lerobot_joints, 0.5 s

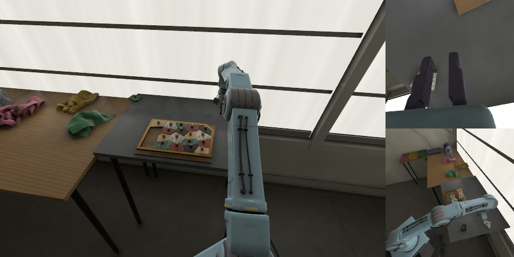R joints 32 59 4 45 -33 105 -15, 628 -329 912, -12 14 -98, 74 67 0, 21. Torso joints 448. Base. Head -27 40. Camera 16 146 1446, 68 -35 -64, -45 -89 0
{"j1.pos": 32.3, "j2.pos": 58.6, "j3.pos": 3.9, "j4.pos": 45.0, "j5.pos": -33.1, "j6.pos": 104.7, "j7.pos": -15.0, "grip.pos": 29, "t1.pos": 448.3, "forward.pos": 0.0, "left.pos": 0.0, "turn_left.pos": 0.0, "pan.pos": -26.9, "tilt.pos": 40.0}

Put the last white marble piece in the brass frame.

{"j1.pos": 37.9, "j2.pos": 63.3, "j3.pos": 2.6, "j4.pos": 37.0, "j5.pos": -31.4, "j6.pos": 96.1, "j7.pos": -15.2, "grip.pos": 29, "t1.pos": 448.4, "forward.pos": 0.0, "left.pos": 0.0, "turn_left.pos": 0.0, "pan.pos": -26.9, "tilt.pos": 40.0}
